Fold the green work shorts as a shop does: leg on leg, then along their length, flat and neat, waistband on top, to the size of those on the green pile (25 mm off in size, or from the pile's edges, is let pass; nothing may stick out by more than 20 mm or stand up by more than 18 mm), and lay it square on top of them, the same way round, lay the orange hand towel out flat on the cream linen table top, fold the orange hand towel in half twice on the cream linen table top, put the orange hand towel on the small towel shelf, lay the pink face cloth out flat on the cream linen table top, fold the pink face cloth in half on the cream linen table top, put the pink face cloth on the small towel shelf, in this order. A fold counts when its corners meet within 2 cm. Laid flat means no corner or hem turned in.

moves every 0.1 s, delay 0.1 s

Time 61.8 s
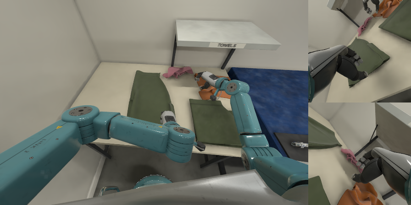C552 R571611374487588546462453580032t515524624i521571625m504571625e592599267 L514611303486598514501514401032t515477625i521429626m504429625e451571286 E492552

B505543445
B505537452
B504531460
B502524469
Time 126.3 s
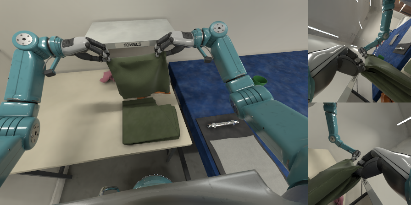C552 R509556359426566511434432468000t517542623i521556625m505556625e579567303 L456556351567567532427567512000t517458623i522446625m504451623e406569278 E492552

R508499506504500499500 L507500506504500501500
R504500503502500500500 L504499503
R501500501
hold
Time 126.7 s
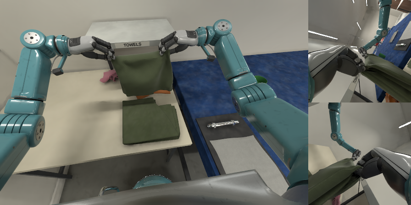C552 R512556361426566516434434464000t517542623i521556625m505556625e580565303 L459556354566565536426566516000t517458623i522446625m504451623e409568280 E492552

hold
hold
hold
L499500499
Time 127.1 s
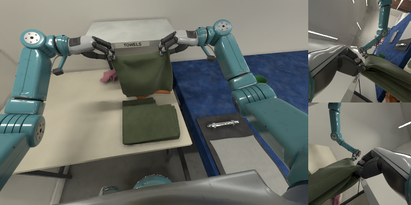C552 R512556362426566516434434464000t517542623i521556625m505556625e580565303 L459556354566565536426566516000t517458623i522446625m504451623e409568280 E492552

hold
hold
hold
hold
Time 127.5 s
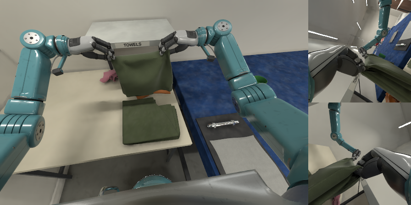C552 R512556362426566516434434464000t517542623i521556625m505556625e580565303 L459556354566565536426566516000t517458623i522446625m504451623e408569280 E492552

hold
hold
hold
hold
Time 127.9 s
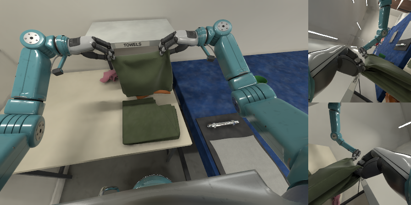C552 R512556362426566516434434464000t517542623i521556625m505556625e580565303 L459556354566566536426566516000t517458623i522446625m504451623e408569280 E492552

hold
hold
R500502503501500500500 L499502503501500500500
R500504506502500500500 L499504506502500501500
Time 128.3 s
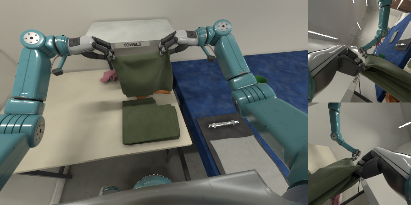C552 R512556362426566516434434464000t517542623i521556625m505556625e580565303 L459556354566565536426566516000t517458623i522446625m504451623e408569280 E492552

R499507509504500500500 L499507509503499501500
R499510511505500500500 L499510511504499501500
R499512510505500500500 L498512510505499502500
R499514508505501500500 L499513508505500502500
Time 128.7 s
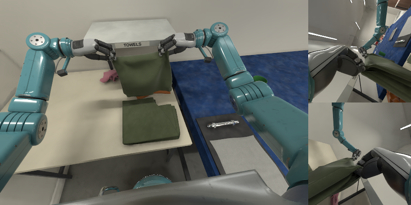C552 R512560366426564520434436460000t517542623i521556625m505556625e578564304 L458560358565564540425564519000t517458623i522446625m504451623e410568281 E492552

R500514504505501500500 L499514504505500502500
R501514501504500500500 L500514501504499501500
R501514498503500500500 L500515498503499501500
R501515495503501499500 L500515495502500501500
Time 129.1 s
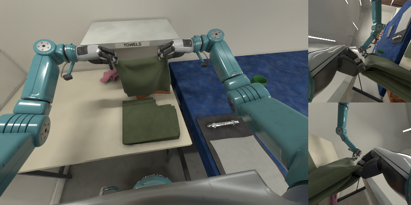C552 R512566367426563524434439456000t517542623i521556625m505556625e576566304 L458566360564563544424561522000t517458623i522446625m504451623e411569281 E492552

R502516493 L500515493502500501500
R502515491502500500500 L501515491503500501500
R501514489502500500500 L502515489
R501513488502500500500 L502513488502499501500
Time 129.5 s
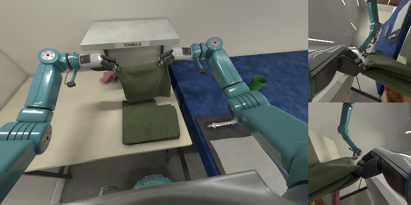C552 R512573364427563527433441455000t517542623i521556625m505556625e578572300 L459573357563562547423559525000t517458623i522446625m504451623e411575277 E492552

R502510489502500500500e510510490 L501510489
R502507491 L501507491
R501504495 L501504495
hold
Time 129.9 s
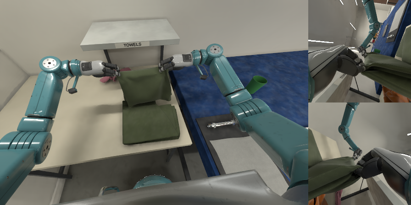C552 R513577360427562528433442454000t517542623i521556625m505556625e582576296 L459577353562562548422558525000t517458623i522446625m504451623e409580272 E492552

hold
hold
hold
hold
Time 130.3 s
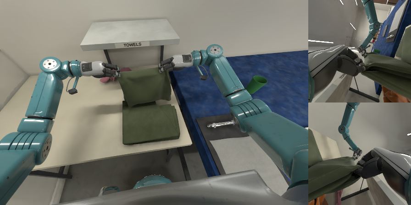C552 R513577360427562528433442454000t517542623i521556625m505556625e582577296 L459577352562562548423558525000t517458623i522446625m504451623e409580272 E492552

hold
hold
hold
hold
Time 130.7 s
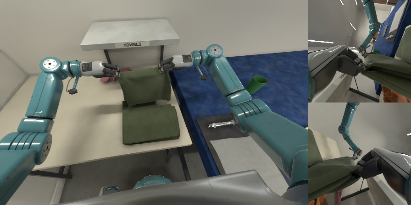C552 R513577360427562528433442454000t517542623i521556625m505556625e582577296 L459577352562562548423558525000t517458623i522446625m504451623e409580272 E492552

hold
hold
R501502500501500500500 L500503499501500500500
R501506499 L500506499
R501510497501500501500 L500509498501500500500
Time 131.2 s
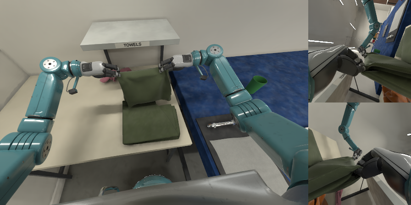C552 R513577360427562528433442453000t517542623i521556625m505556625e582577296 L459577352562562548423558525000t517458623i522446625m504451623e410581272 E492552

R501511496 L501512496502500501500
R502512493502500500500 L502513493e496507491
R502512491 L501512491
R503511489 L501511488
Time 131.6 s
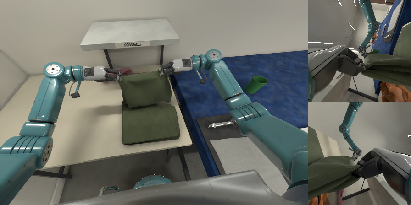C552 R513582358427561529433443453000t517542623i521556625m505556625e583580293 L460582351562561550422557526000t517458623i521446625m504451623e409583269 E492552

R503510487 L502510486501500500500
R502510485 L502510486
R502510485501500500500 L502510486
R503510486 L502510486
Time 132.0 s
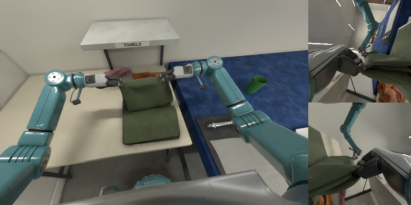C552 R514586353427561530433443452000t517542623i521556625m505556625e586584288 L461586345561561550422557527000t517458623i521446625m504451623e408587263 E492552

R503510486 L503510485501500500500
R502510486 L502510486
R502510486501500500500 L502510486
R503510486 L502510487500500501500
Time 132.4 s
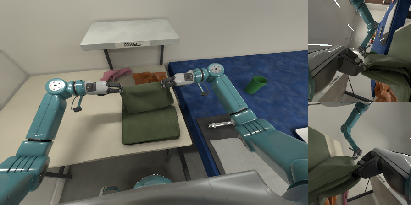C552 R515591347427561531433444452000t517542623i521556625m505556625e588588283 L462591339561560551422556527000t517458623i521446625m504451623e407591257 E492552

R503510486 L502510487
R502510487 L502510486
R502510487501501500500 L502510486501500500500
R502509487 L502509487
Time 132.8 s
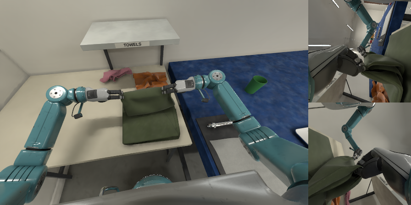C552 R516595341427561531433444452000t517542623i521556625m505556625e591591277 L462595333561561551421556527000t517458623i521446625m504451623e406594251 E492552

R503508488 L502508489
R502506492 L502506491500500501500
R501504494 L501505494
L501502497
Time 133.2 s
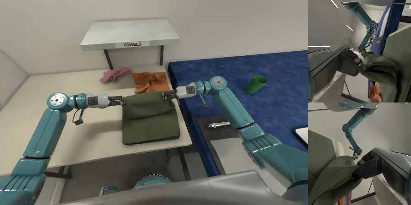C552 R517599336428561533432445452000t517542623i521556625m505556625e593594272 L463599329560561552421555527000t517458623i521446625m504451623e406597246 E492552

R500501499
hold
hold
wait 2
R501501498e505498499 L500502497
